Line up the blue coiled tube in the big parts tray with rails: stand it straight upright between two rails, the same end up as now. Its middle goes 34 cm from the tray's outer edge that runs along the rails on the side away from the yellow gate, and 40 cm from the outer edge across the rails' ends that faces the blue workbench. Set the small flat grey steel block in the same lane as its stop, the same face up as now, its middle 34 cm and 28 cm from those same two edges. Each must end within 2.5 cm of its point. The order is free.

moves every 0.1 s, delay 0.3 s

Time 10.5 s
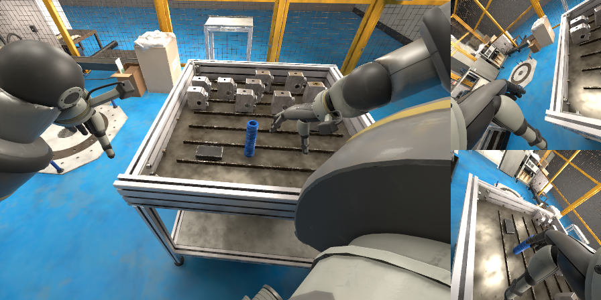C546 R542581335500600500436500577081t513490603i518589604m503589605r489590602l476588586e604482287 L439568320500600500564500423081t513510603i518411604m503411605r489410602l476412586e408558246

hold
R500500501
R498501505501501500500
R495502511502502499500
R492503517503502499500
R489504523505504499500
R486505529506506499500
R483504534506508499500e504536527
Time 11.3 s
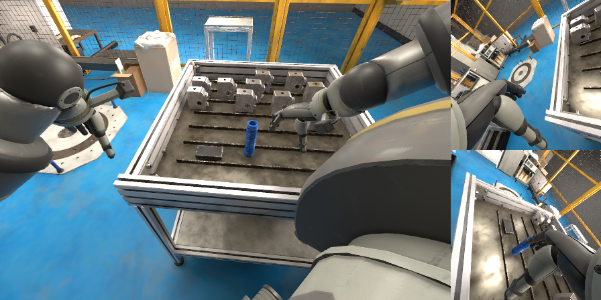C546 R541581338501600502438499578081t513490603i518589604m503589605r489590602l476588586e604485291 L439568320500600500564500423081t513510603i518411604m503411605r489410602l476412586e408558246

R481503536506510499500e503541528
R480501536506512501500e501546528
R481501534505515502500
R483501531504517502500
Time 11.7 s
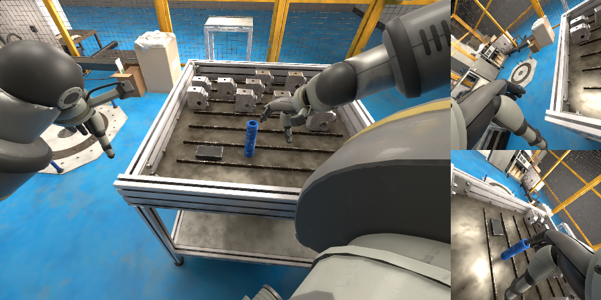C546 R534583351503599510445493583081t513490603i518589604m503589605r489590602l476588586e606499302 L439568320500600500564500423081t513510603i518411604m503411605r489410602l476412586e408558246

R486502528501518503500
R489502524499519503500
R494503518497519503500
R498505513496518503500
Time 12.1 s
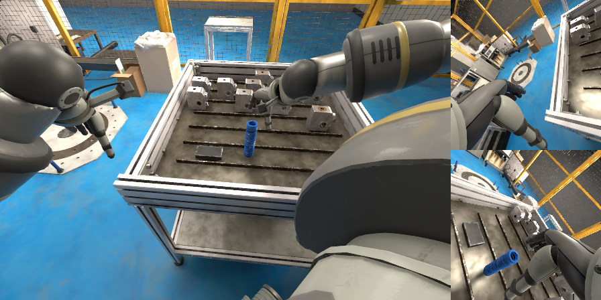C546 R526584366503599515466487593081t513490603i518589604m503589605r489590602l476588586e604521313 L439568320500600500564500423081t513510603i518411604m503411605r489410602l476412586e408558246

R500507509495517503500e488540507
R501508505494515502500e489538504
R502508502494512501500e491530502
R501503501496508501500e492519502
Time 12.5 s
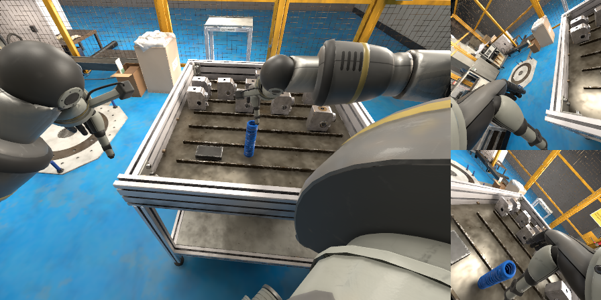C546 R524585373502600509493491599081t513490603i518589604m503589605r489590602l476588586e599539317 L439568320500600500564500423081t513510603i518411604m503411605r489410602l476412586e408558246

R501504500497505501500
hold
hold
hold
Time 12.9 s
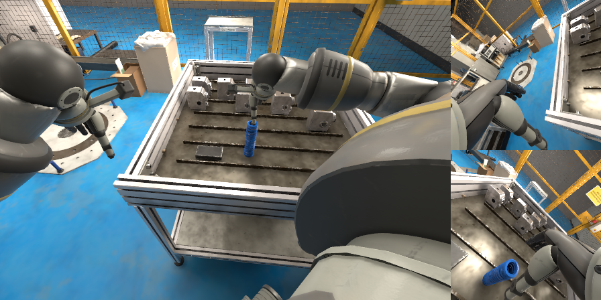C546 R525588373500600501509499600081t513490603i518589604m503589605r489590602l476588586e596548318 L439568320500600500564500423081t513510603i518411604m503411605r489410602l476412586e408558246

R500507499t500503501i500497501m500497500r500497500l500498501
R500516500t500506501i500494501m500493500r500493500l500495503
R500520500t500509501i500491501m500490500r500491500l500493504
R500519500t500511500i500490500m500489500r500490500l500493503
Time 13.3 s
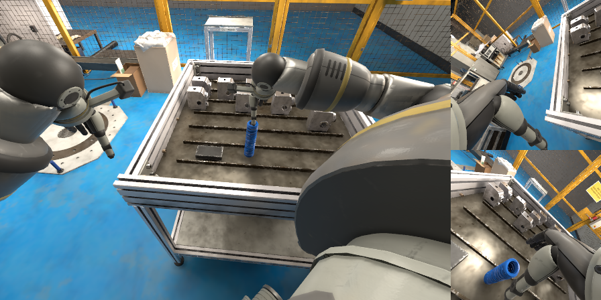C546 R525588373500600500510500600081t513490603i518589604m503589605r489590602l476588586e596549318 L439568320500600500564500423081t513510603i518411604m503411605r489410602l476412586e408558246

R500520499t500511500i500490500m500489500r500489500l501492503
R499520499t500505501i500498500m500498500r500494500
R500518499t501523499i500488500m500493500r500495500l500495502
R500515500t500503500i500498500m500498500r500499500l500497501
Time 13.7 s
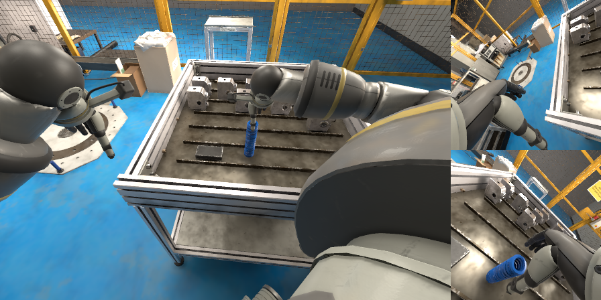C546 R525597373500600500510500600065t513501605i518578605m503578605r490579602l476580590e596552317 L439568320500600500564500423081t513510603i518411604m503411605r489410602l476412586e408558246

R500509500t500505500i500497500r500498500
Rt499493500i500501500m500498500r500498500l500499500
Rt500495500i500501500m500499500r500499500
Rt500496499
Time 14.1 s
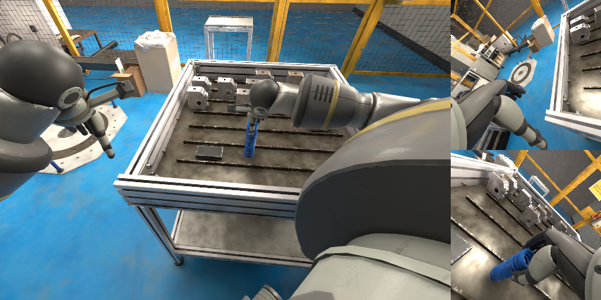C546 R525604373500600500510500600045t513514605i518570606m503572605r490573602l477574592e595555316 L439568320500600500564500423081t513510603i518411604m503411605r489410602l476412586e408558246

Rt500500499i500499500m500498500r500498500l500499500
Rt500505500i500496500m500495500r500495500l500495500
Rt500508500i500492500m500492500r500492500l500492500
Rt500511500i500490500m500490500r500490500l500490500
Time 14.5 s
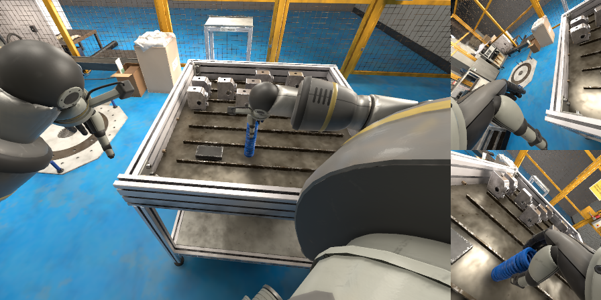C546 R525604373500600500510500600051t513508605i518571606m503571605r490572602l477573592e595555316 L439568320500600500564500423081t513510603i518411604m503411605r489410602l476412586e408558246

Rt500510500i500489500r500490500l500490500
Rt501511498i500493499m500497499r500494500l500494500
Rt502528491i500486496m500493497r500497500
Rt505543479i499478492m500488496
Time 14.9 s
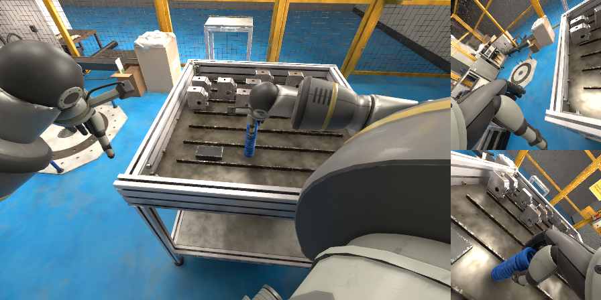C546 R525604373500600500510500600034t513516605i518563606m503562606r490563602l477564592e595555316 L439568320500600500564500423081t513510603i518411604m503411605r489410602l476412586e408558246

Rt505543477i499476491m500486495
Rt506542476i499472489m501482494r500498500l500499500
Rt506541478m501481494r500496500l500497500
Rt505538481i496474491m501481494
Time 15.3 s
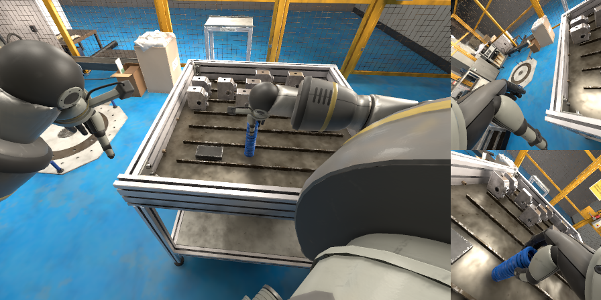C546 R525604373500600500510500600029t513521604i518562605m503563605r490558602l477560592e595555316 L439568320500600500564500423081t513510603i518411604m503411605r489410602l476412586e408558246

Rt505531485i489486495m501483495r500493498
R500499500t505525490i490490497m502485496l500499500
R500493500t505517495i494492498m503487497r502494498
R501484501t503513496i496493498m503488497
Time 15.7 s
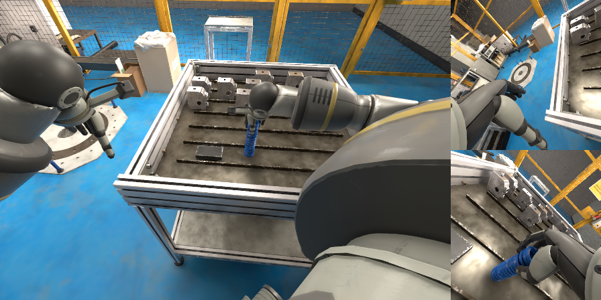C546 R525604373500600500510500600023t511524603i525555604m501565606r489558603l477557592e595555316 L439568320500600500564500423081t513510603i518411604m503411605r489410602l476412586e408558246

R505476506t502511497i496493498m503489497r502497499
R511473512t500511497i497493498
R520481523i497493498m502487496r501499500
R527491531t499519495i498491498m501487496
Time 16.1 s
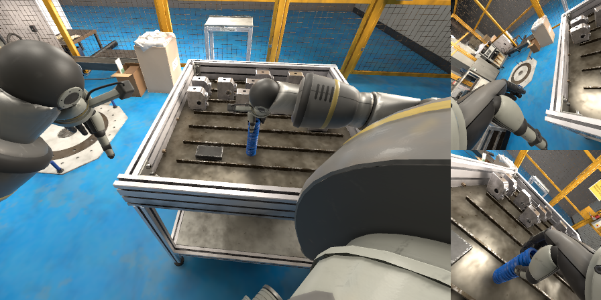C546 R525600373500600500510500600027t515522604i520558605m502564606r489555602l477556592e596552316 L439568320500600500564500423081t513510603i518411604m503411605r489410602l476412586e408558246

R530498534t500527490i498487496m500485495r502498500
R529500533t501530488i498486496r502497499
R525503529t500529489i498487496r502496499
R520507523t500527490m501486495
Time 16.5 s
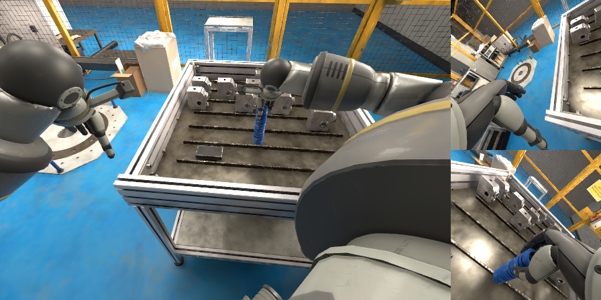C546 R534593383500600500510500600027t515520604i518557605m504562606r488555602l477556592e599543316 L439568320500600500564500423081t513510603i518411604m503411605r489410602l476412586e408558246

R512512513t498525491i499489497
R505514506t497518495i500494499m501490497r501496499
R501510501t496512497i500497499m501493498r501497499
Rt495511497i500498499
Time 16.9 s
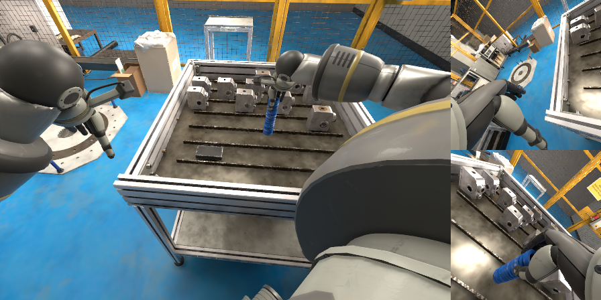C546 R544595395500600500510500600025t515521604i517557605m503561605r489556602l477556592e599544316 L439568320500600500564500423081t513510603i518411604m503411605r489410602l476412586e408558246

Rt495510497r501498499
Ri500499500
R499501500t498517495i500496499m500492497
R498507501t500523493i500493499m500490497r501496499
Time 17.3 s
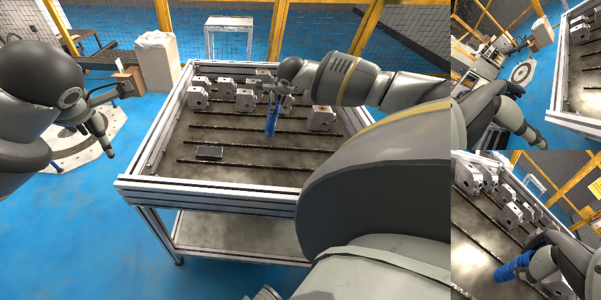C546 R544598395500600500510500600027t513519605i517557605m504561605r490556602l477556592e599545316 L439568320500600500564500423081t513510603i518411604m503411605r489410602l476412586e408558246

R496513502t501525492i500492498
R495515501t501526491i499492498m500488496l500499500
R496511501t501525492l500498500
Rt500524492
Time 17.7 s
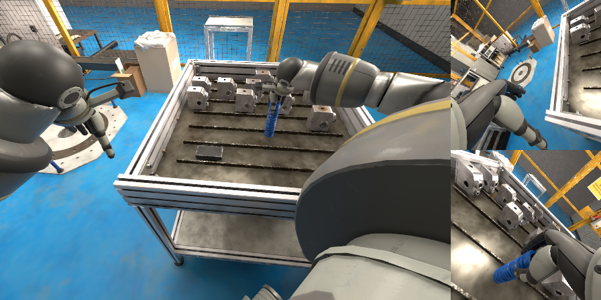C546 R544600396500600500509500600026t512520604i517556605m504561605r490557602l477556592e598548316 L439568320500600500564500423081t513510603i518411604m503411605r489410602l476412586e408558246

R499501500t500522493i500493498
R500501500t499520494i500495499m501489497
Rt499518495i500496499m501490497
Rt499513497i500497499m500492498r500497499
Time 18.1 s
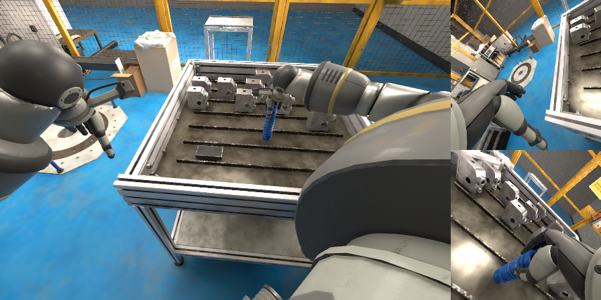C546 R542604396500600500510500600026t513520604i517556605m503561605r490557602l476555592e597551316 L439568320500600500564500423081t513510603i518411604m503411605r489410602l476412586e408558246

Rt500505499i500499499m500497499r500499500
Rt500500499i499500500m499500500r500501500
Rt500500499i500501500m500501500l500501500
Rt500500499m500501500r500501500l500502500
Rt500500501i500501500m500501500r500501500
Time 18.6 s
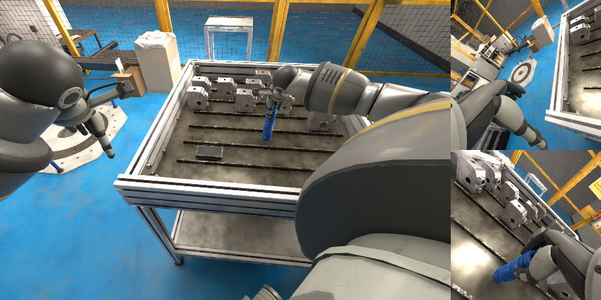C546 R543604396500600500510500600028t513518604i517556604m503562605r490558603l476555592e597551316 L439568320500600500564500423081t513510603i518411604m503411605r489410602l476412586e408558246

Rt500498500i500503500m500503500r500503500l500504500
Rt500493501i500507501m500506500r500509500l500508500
Rt500492500i500509501m500507500r500509500l500512500
Rt500495500i500508500m500504500l501510500
Rm500501500l501507500
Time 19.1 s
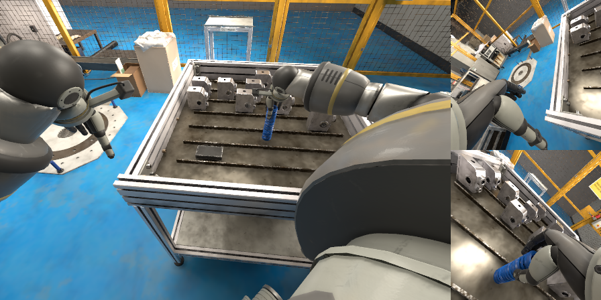C546 R543604396500600500510500600035t513515604i517560605m503565605r490562603l476559592e597551316 L439568320500600500564500423081t513510603i518411604m503411605r489410602l476412586e408558246

Rm500499500
hold
hold
R500489500t500497500i501503500m500503499r500503500l500503500
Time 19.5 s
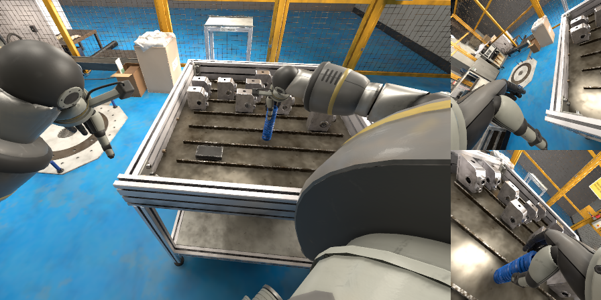C546 R543604396500600500510500600045t513511604i517568605m503569605r490568603l477570592e597551316 L439568320500600500564500423081t513510603i518411604m503411605r489410602l476412586e408558246

R499477500t500494500i501507500m500506499r500507500l500504500
R491466500t500494500m500506500
R481465498l500504499
R467477496
R456494493t500499500
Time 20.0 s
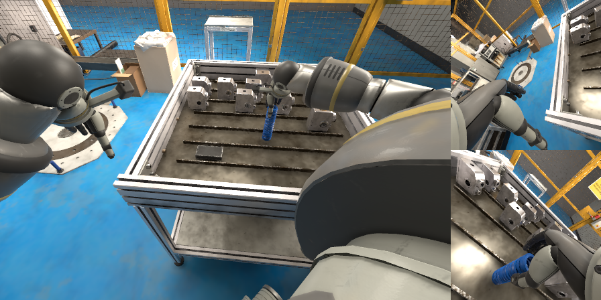C546 R542598396500600500510500600053t512507604i518572605m503572605r490573603l477574592e597549317 L439568320500600500564500423081t513510603i518411604m503411605r489410602l476412586e408558246

R452509487
R455517483
R458523480
R459526478e475522502
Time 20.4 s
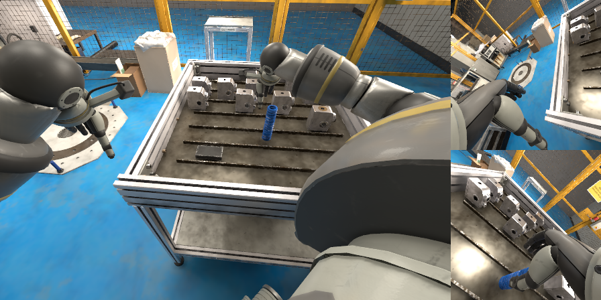C546 R527591393500600500510500600058t512504604i518575605m503575605r490575603l477577591e586559321 L439568320500600500564500423081t513510603i518411604m503411605r489410602l476412586e408558246

R460527477
R461526478
R461527478
R463527479
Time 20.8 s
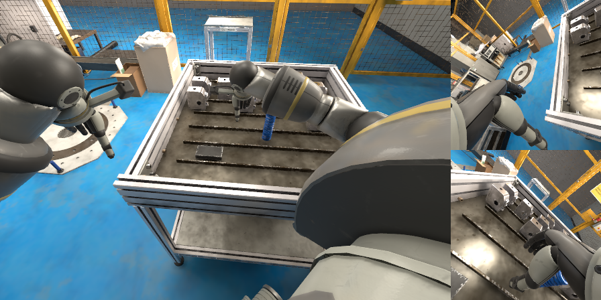C546 R509601385500600500510500600058t512504604i518575605m503575605r490575603l477577591e575569322 L439568320500600500564500423081t513510603i518411604m503411605r489410602l476412586e408558246

R469528482
R476528487
R486526492
R494522497
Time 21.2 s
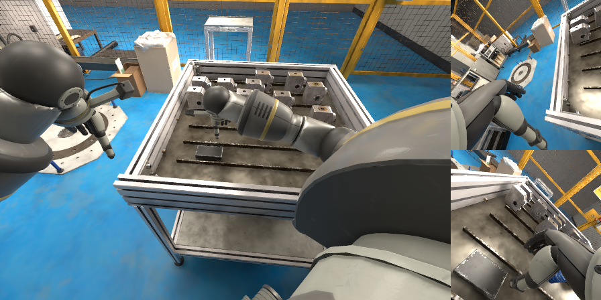C546 R493612376500600500509500600058t512504604i518575605m503575605r490575603l477577591e563579321 L439568320500600500564500423081t513510603i518411604m503411605r489410602l476412586e408558246

R499513499
hold
hold
hold
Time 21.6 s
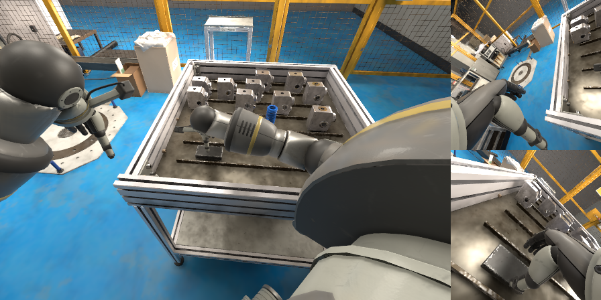C546 R488622373500600500510500600058t512504604i518575605m503575605r490575603l477577591e560583319 L439568320500600500564500423081t513510603i518411604m503411605r489410602l476412586e408558246

hold
R500509500
R500517500
R500520500e499504498
R500518500e499503499
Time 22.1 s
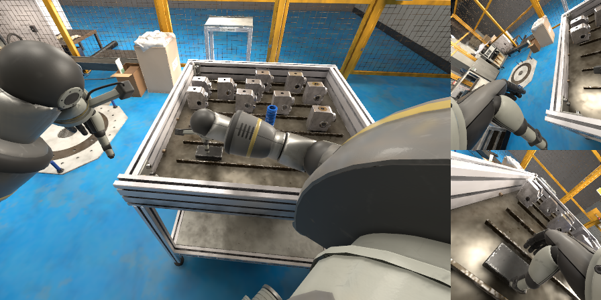C546 R488623373500600500509500600058t512504604i518575605m503575605r490575603l477577591e560583318 L439568320500600500564500423081t513510603i518411604m503411605r489410602l476412586e408558246

R500515500
R500511500
R500506500
hold
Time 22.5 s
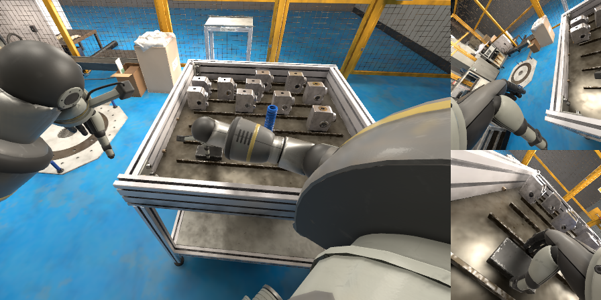C546 R488631373500600500510500600058t512504604i518575605m503575605r490575603l477577591e559585317 L439568320500600500564500423081t513510603i518411604m503411605r489410602l476412586e408558246

R500503500m500502500
hold
Rt500503500i500497500m500499500r500499500l500498501
Rt500506500i500494500m500495500r500496500l500495501
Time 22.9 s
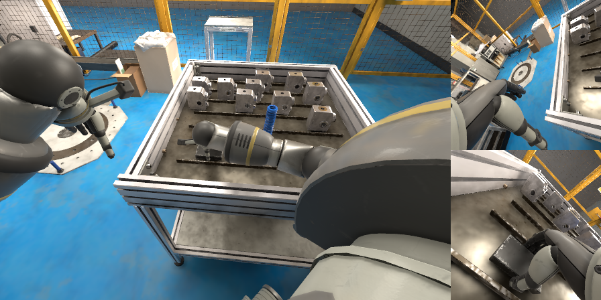C546 R488632373500600501510499600058t512504604i518575605m503574605r490575603l477577591e559585317 L439568320500600500564500423081t513510603i518411604m503411605r489410602l476412586e408558246

Ri500494500
Rt500501500i500494500r500496500l500495500
Rt500501500i500499500m500501500r500495500l500496500
Rt501520498i499490500m500496500r500493500l500495500
Rt503539490i499481497m500492498
